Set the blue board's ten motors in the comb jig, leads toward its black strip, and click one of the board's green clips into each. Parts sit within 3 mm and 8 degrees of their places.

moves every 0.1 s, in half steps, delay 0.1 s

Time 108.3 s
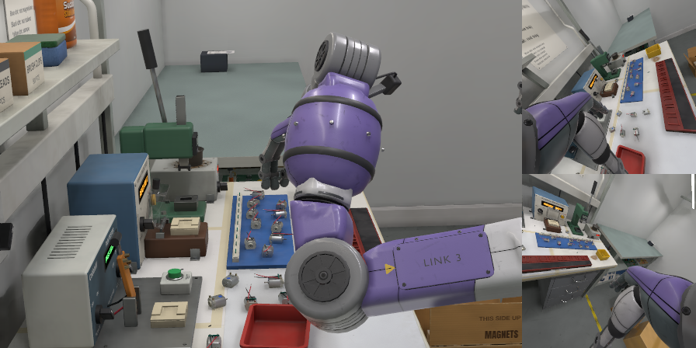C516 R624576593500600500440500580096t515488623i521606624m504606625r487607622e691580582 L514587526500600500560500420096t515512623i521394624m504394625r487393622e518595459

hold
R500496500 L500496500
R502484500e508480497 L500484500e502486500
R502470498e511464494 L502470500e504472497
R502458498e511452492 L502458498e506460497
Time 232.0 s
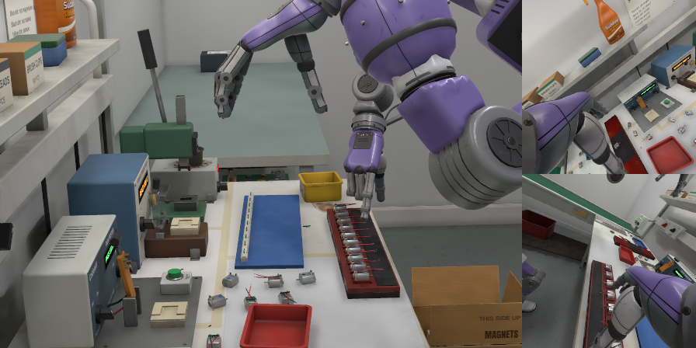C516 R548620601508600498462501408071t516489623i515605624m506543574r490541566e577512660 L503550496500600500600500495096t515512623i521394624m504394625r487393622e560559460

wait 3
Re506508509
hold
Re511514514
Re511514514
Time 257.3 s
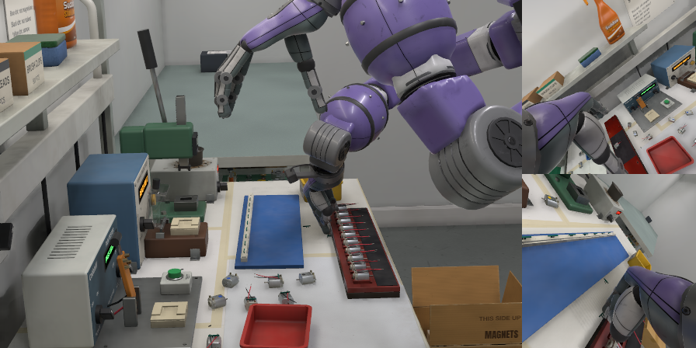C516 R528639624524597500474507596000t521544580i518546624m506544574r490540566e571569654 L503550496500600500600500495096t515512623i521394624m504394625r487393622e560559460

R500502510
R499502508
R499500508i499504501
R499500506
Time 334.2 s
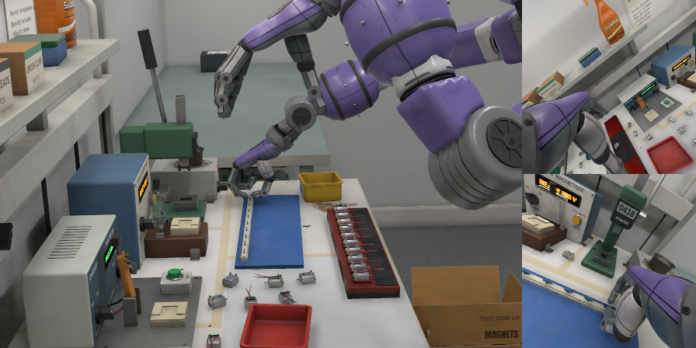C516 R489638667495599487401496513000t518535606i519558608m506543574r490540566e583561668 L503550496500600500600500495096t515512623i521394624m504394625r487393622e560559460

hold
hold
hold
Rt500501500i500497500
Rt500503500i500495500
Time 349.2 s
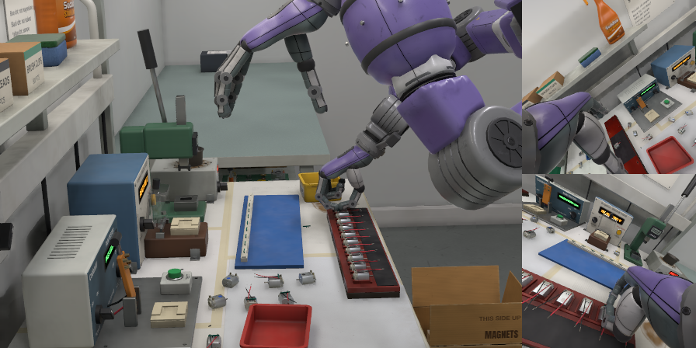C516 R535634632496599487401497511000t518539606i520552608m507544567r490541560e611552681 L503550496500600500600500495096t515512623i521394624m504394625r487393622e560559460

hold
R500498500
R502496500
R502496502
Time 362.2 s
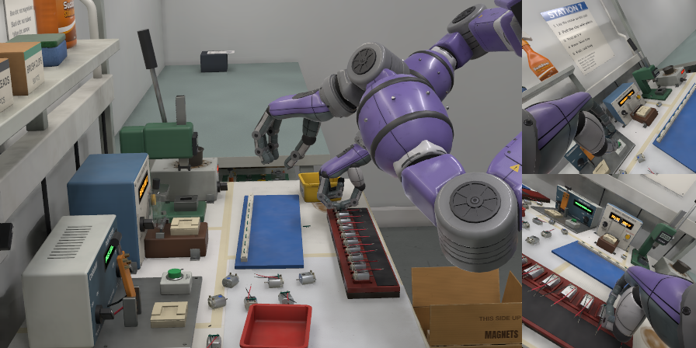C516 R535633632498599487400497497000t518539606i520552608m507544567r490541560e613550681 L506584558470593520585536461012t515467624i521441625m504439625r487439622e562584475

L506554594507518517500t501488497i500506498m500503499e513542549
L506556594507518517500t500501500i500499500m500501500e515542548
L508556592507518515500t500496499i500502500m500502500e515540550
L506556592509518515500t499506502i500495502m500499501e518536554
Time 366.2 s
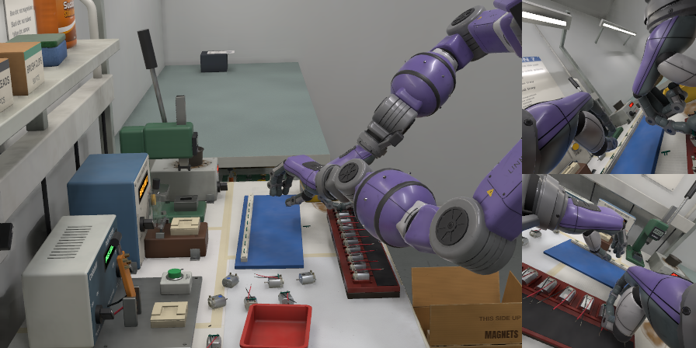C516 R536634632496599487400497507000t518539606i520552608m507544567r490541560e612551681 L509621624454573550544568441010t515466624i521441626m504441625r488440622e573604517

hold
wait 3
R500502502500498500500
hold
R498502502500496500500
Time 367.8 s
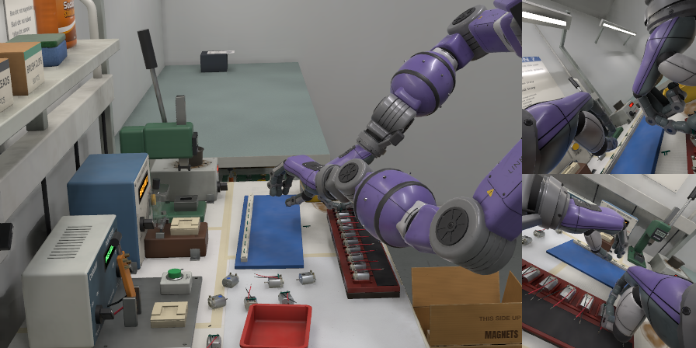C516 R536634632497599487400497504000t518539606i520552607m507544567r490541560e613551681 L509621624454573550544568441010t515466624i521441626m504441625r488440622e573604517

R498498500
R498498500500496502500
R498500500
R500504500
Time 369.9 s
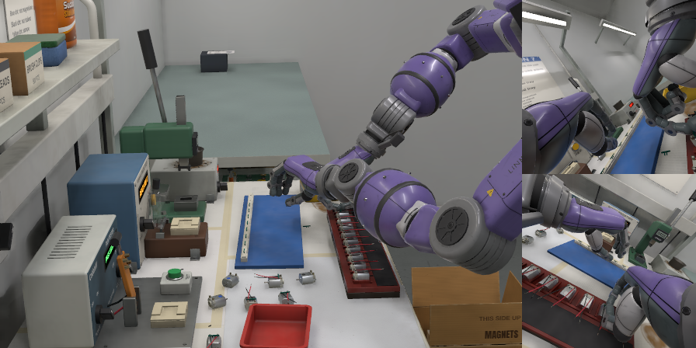C516 R536634633496599487400496502000t518539606i520551607m507544567r490541560e613551681 L509621624454573550544568441010t515466624i521441626m504441625r488440622e573604517

Rt500501500i500498499
Rt500500501i500499500
Rt500499500i500501500
Rt500498500i500502500
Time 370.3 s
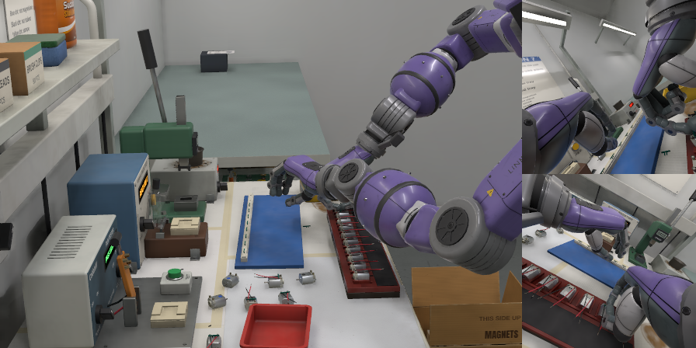C516 R536634632496599487400497502000t518539606i519551608m507544567r490541560e613551681 L509621624454573550544568441010t515466624i521441626m504441625r488440622e573604517

Rt500497500i500503500
hold
Rt500497501
hold
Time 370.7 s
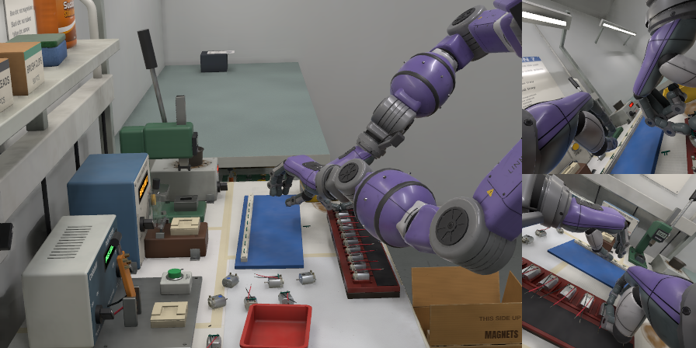C516 R536634633496599487400497502000t518538605i520553607m507544567r490541560e613551681 L509621624454573550544568441010t515466624i521441626m504441625r488440622e573604517

Rt500497501i500502501
hold
hold
hold
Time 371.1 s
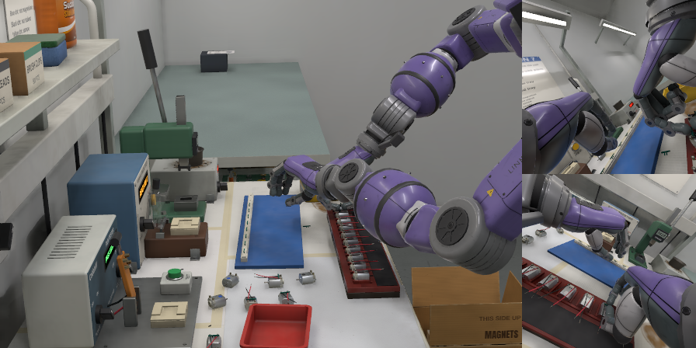C516 R536634633496599487400497502000t518536605i520554607m507544567r490541560e613551681 L509621624454573550544568441010t515466624i521441626m504441625r488440622e573604517

hold
Rt500504501i499501501m499499507r500499506
hold
Rm500500505
Rt500504500
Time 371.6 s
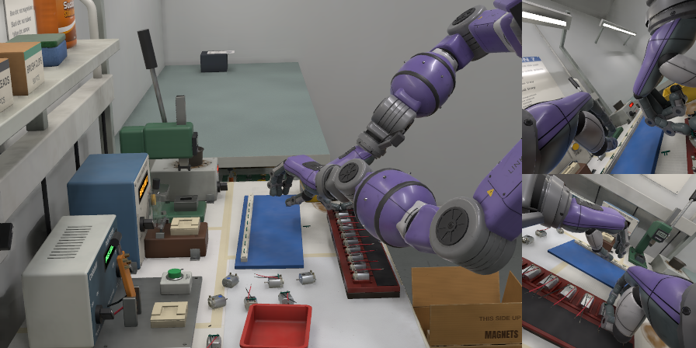C516 R536634632496599487400497502000t518540606i519554608m506543573r490540565e613551681 L509621624454573550544568441010t515466624i521441626m504441625r488440622e573604517

Rt499500500i500499500
Rt499500499i500498499m500500498r500500498
Rt500500499m500500497r500500497
Rm500500497r500500497
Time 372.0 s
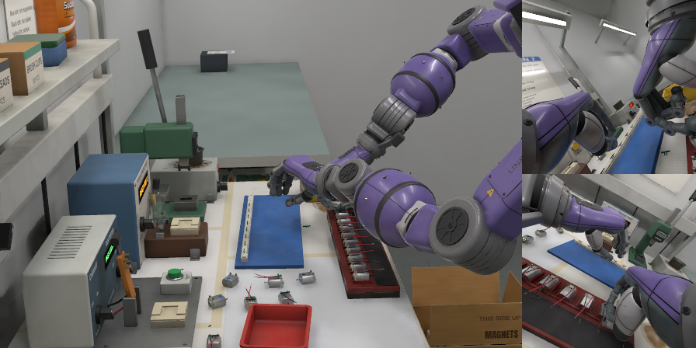C516 R536634633496599487400496502000t517540606i519553607m506543573r490540565e613551681 L509621624454573550544568441010t515466624i521441626m504441625r488440622e573604517

hold
Rt500498500i500502500m500500501r500500501
Rt500496501i500505501m500500502r500500503
Rt500495501i499506501r500500503
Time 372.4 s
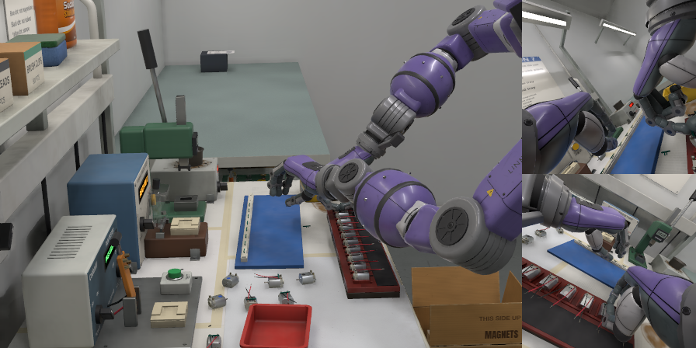C516 R536634633496599487400496502000t518540605i519553607m507543571r490540563e613551681 L509621624454573550544568441010t515466624i521441626m504441625r488440622e573604517

Rm500500502
Rt500496501i499506501
R500498500t499497502i499503501
R500494500i500501500
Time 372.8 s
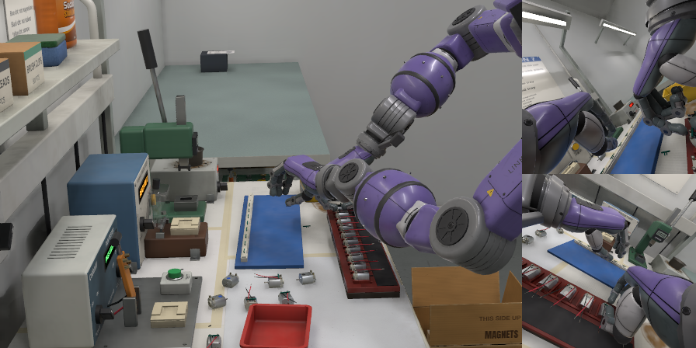C516 R536634633496599487400496502000t518536605i518559608m507543574r490540566e613551681 L509621624454573550544568441010t515466624i521441626m504441625r488440622e573604517

R498490500500502500500i500499500
R496492501500508500500
R492496499500512500500t500501499
R486500498500512500500
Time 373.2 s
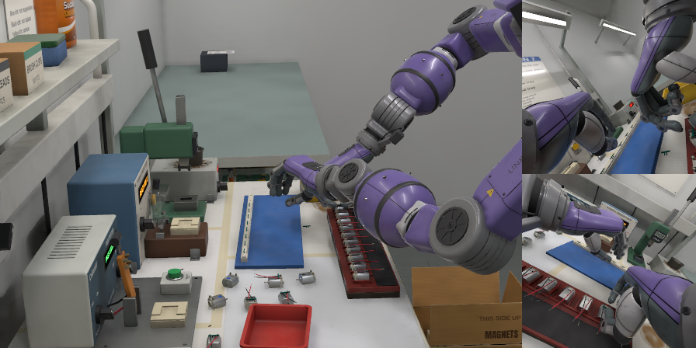C516 R535633633496599487400497504003t517534607i518559608m507543574r490540566e613551681 L509621624454573550544568441010t515466624i521441626m504441625r488440622e573604517

R484502499500510500500
R490506502
R498508500
R502508500
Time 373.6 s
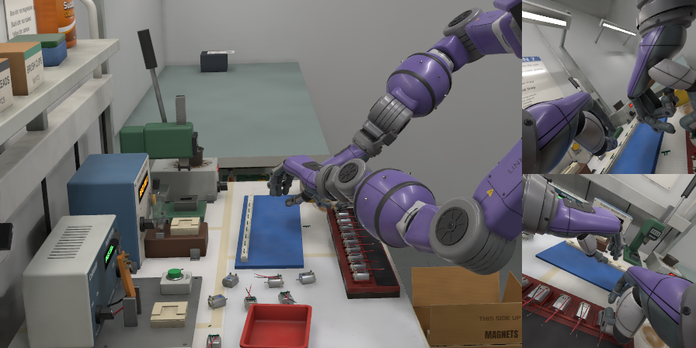C516 R533633632495599488401497511002t517535606i518559608m507543574r490540566e610552680 L509621624454573550544568441010t515466624i521441626m504441625r488440622e573604517

R502506500
R500506500
Rt501500501
hold
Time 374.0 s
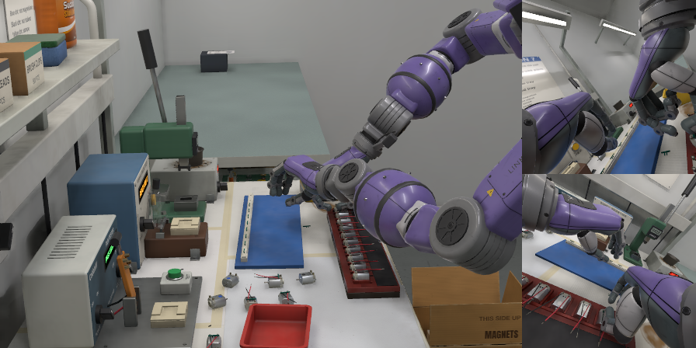C516 R533634632495599487401497511001t517536605i518559608m507543574r490540566e610553680 L509621624454573550544568441010t515466624i521441626m504441625r488440622e573604517

hold
R500500500 L500500498
R500494500t501499502 L499500494
R500486500 L500500490
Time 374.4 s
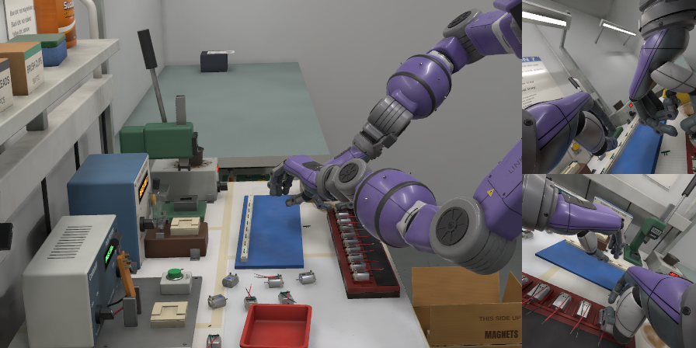C516 R533634632495599488401497511000t517536606i518559608m507543574r490540566e610553680 L509621624454573550544568441010t515466624i521441626m504441625r488440622e573604517

R498478502 L500500488
R483472509t500500499 L500500486
R463470521 L500500486
R430474539e471494495 L500500488
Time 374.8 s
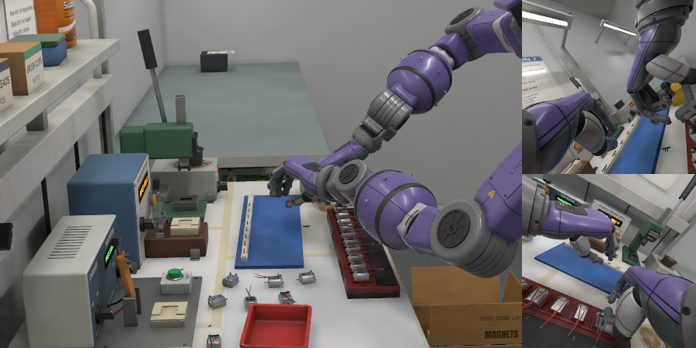C516 R532630633495599488401497511002t518535607i518559608m507543574r490540566e611551681 L509621621454573550544568441010t515466624i521441626m504441625r488440622e573604514

R402482556500502500500e452498490 L500502488
R386490567 L500502486
R386498567500502500500 L500502486
R385510565 L500500486
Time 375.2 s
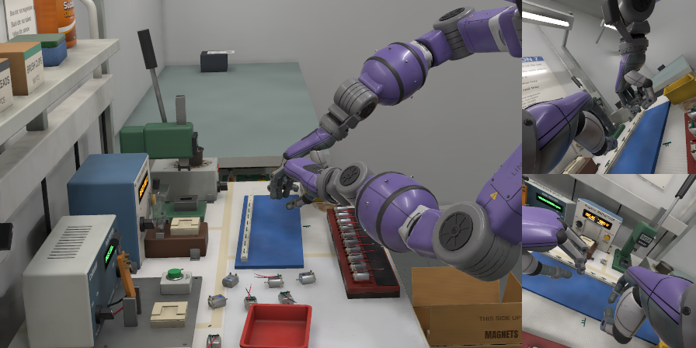C516 R514626643496599487401497512001t518535606i518559608m507543574r490540566e602551679 L509621619454573550544568441010t515466624i521441626m504441625r488440622e573604512

R391522562 L500500486
R417536549500502502500 L500500486
R447542534 L500500488
R474540517 L500500490
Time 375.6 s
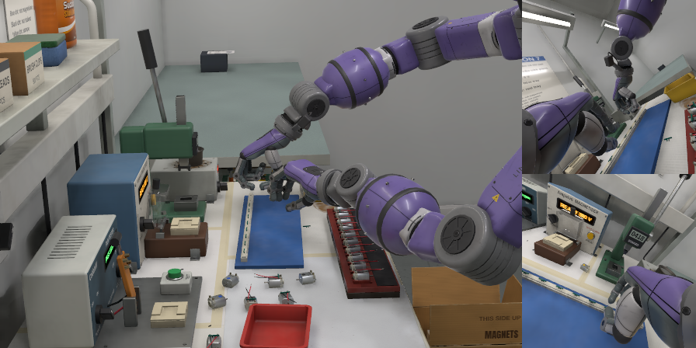C516 R492630655496599487401497512002t518535606i518559608m507543574r490540566e587555672 L509621616454573550544568441010t515466624i521441626m504441625r488440622e573604509

R491530506 L501500494
R500518502
hold
L500500500
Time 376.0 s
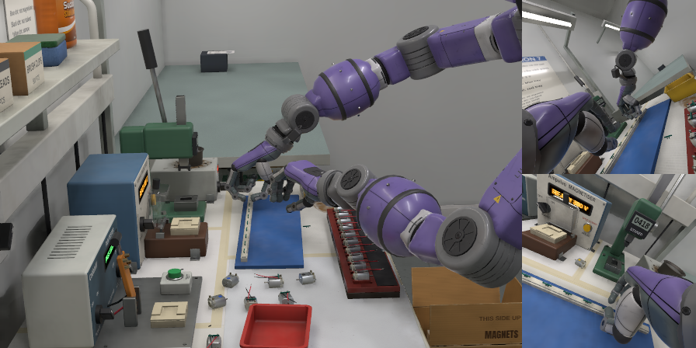C516 R489636657495599487401497513002t518535606i518559608m507543574r490540566e583559669 L510621614454573550544568441010t515466624i521441626m504441625r488440622e573604507

hold
R500502500
R500508500
R500514498
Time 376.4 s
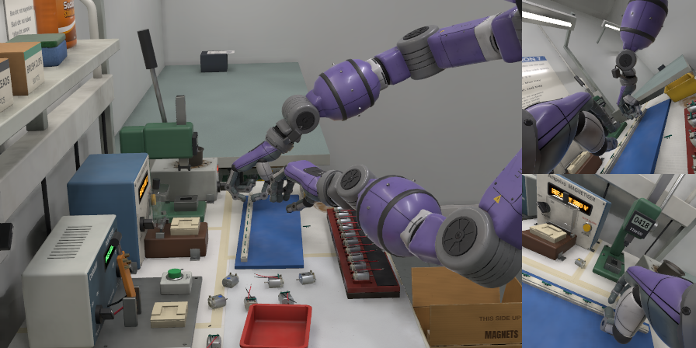C516 R489636657495599487401497513002t518535606i518559608m507543574r490540566e583559669 L510621614454573550544568441010t515466624i521441626m504441625r488440622e573604507

R500512498
R500508500
hold
R500502500
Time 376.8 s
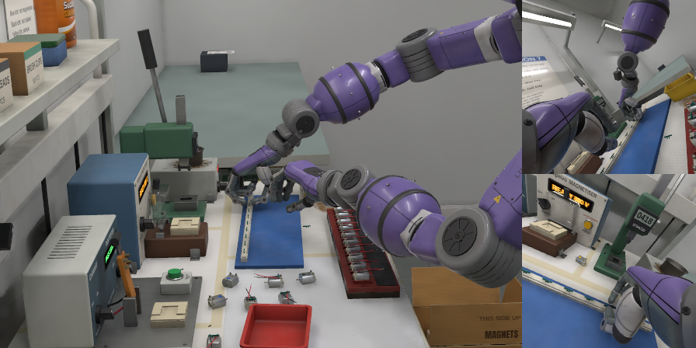C516 R489639657495599487401497513002t518535606i518559608m507543574r490540566e583560668 L510621614454573550544568441010t515466624i521441626m504441625r488440622e573604507

hold
hold
hold
R498498500
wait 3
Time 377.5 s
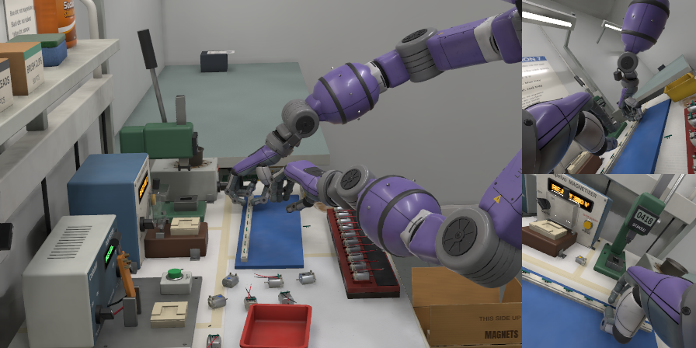C516 R489638657495599487401497513002t518535606i518559608m507543574r490540566e583560668 L510621614454573550544568441010t515466624i521441626m504441625r488440622e573604507

Rt500504500i501495500
hold
Ri501495500
Ri500495499
Rt499503500
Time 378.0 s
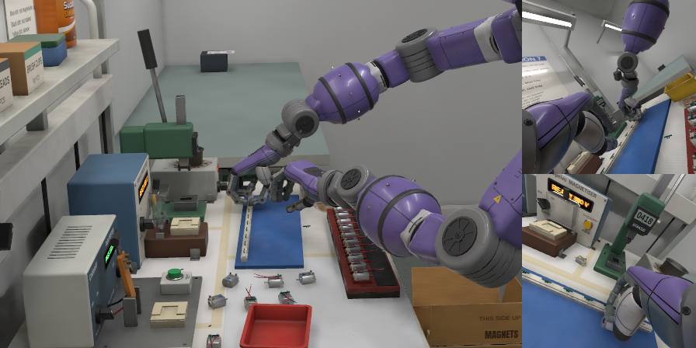C516 R489638657495599487401497513000t518539606i519553608m507543574r490540566e583560668 L510621614454573550544568441010t515466624i521441626m504441625r488440622e573604507

Ri500498500
Rt500500499i500499499
Rt501501498i501497498m500500497r500500497
Rt501502498i501496498
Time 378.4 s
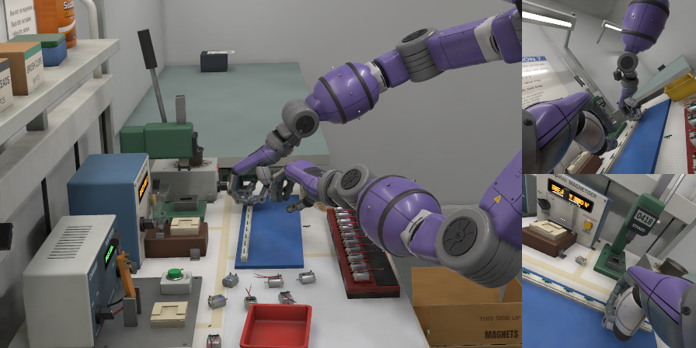C516 R489638657495599487401497513000t518539606i519552608m507543573r490540565e583560668 L510621614454573550544568441010t515466624i521441626m504441625r488440622e573604507

R500500498m500500497r500500497
Rt500503499m500500497r500500497
Ri500498499m500500497
Rr500501498
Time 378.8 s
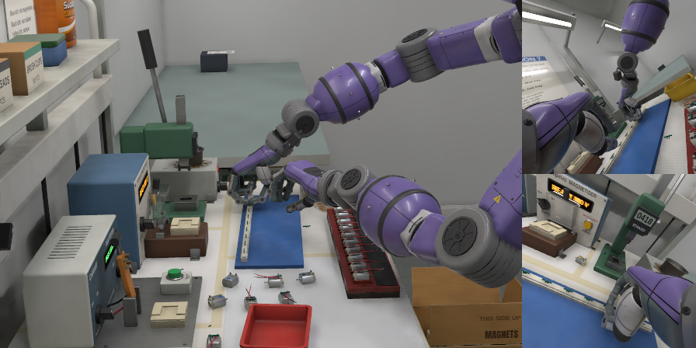C516 R489638657495599487401497513000t518539606i519551608m507544569r490540561e583560668 L510621614454573550544568441010t515466624i521441626m504441625r488440622e573604507

R500498500
R500496500
R500492500e498488502
R500486500
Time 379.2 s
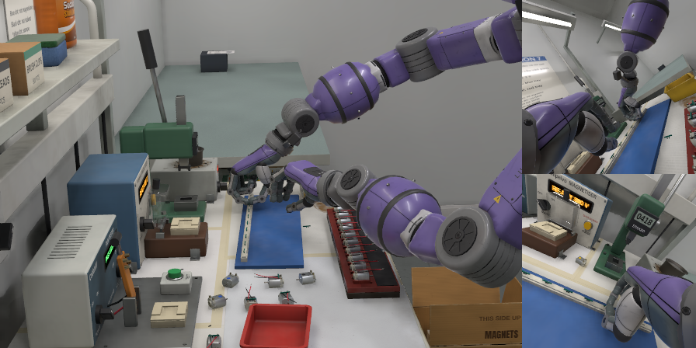C516 R489638657495599487401497513000t518539606i519551608m507544568r490541560e583559668 L510621614454573550544568441010t515466624i521441626m504441625r488440622e573604507

R506472497
R518454489
R536448473
R557458455
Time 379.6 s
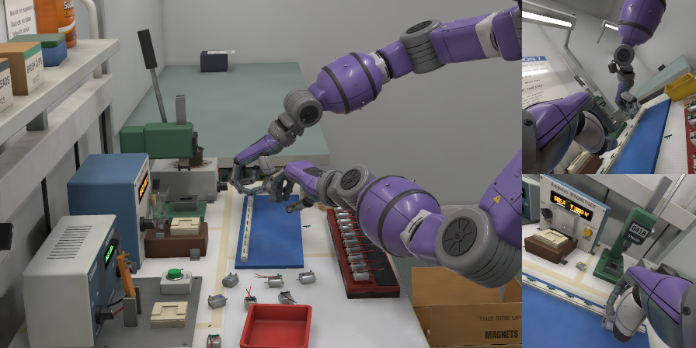C516 R492629655495599487401496513000t518539606i519551608m507544568r490541560e587555672 L510621614454573551544568441010t515466624i521441626m504441625r488440622e573604507

R574474444500498498500
R579488441
R581498441500498498500
R579502441500498500500
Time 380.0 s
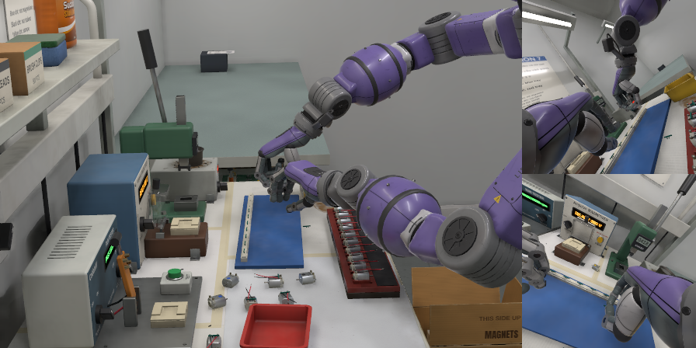C516 R508626643495599488401496512000t518539606i519551608m507544568r490541560e598552677 L510621614454573551544568441010t515466624i521441626m504441625r488440622e573604507

R579502439500496498500
R581502439
R577504442
R579510441500498500500
